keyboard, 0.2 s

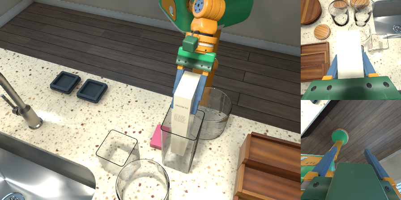R -174 380 1035, 0 100 0, -38 0 92, 80. L 61 470 348, -22 81 -54, -93 0 38, 40. Camera 788, -4 79 62, 100 5 0

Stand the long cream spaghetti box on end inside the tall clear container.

L> f38 x11
